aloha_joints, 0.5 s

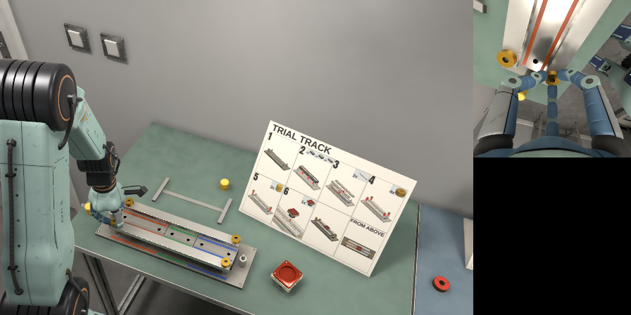R joints -19 19 134 -5 23 -154, 324 114 75, 1 0 -100, -100 5 -1, 19, tips 0 -17 146, 16 8 147, -15 9 147. Torso joints 312. Base. Camera -194 -376 1011, 67 20 -71, 34 -94 6
[-0.334, 0.325, 2.337, -0.079, 0.393, -2.685, 0.13, 0.000, -0.017, 0.146, 0.016, 0.008, 0.147, -0.015, 0.009, 0.147, 0.312, 0.000, 0.000, 0.000]

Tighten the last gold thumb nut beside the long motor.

[-0.335, 0.326, 2.335, -0.090, 0.398, -1.705, 0.03, 0.000, -0.011, 0.143, 0.004, 0.003, 0.142, -0.006, 0.002, 0.142, 0.312, 0.000, 0.000, 0.000]
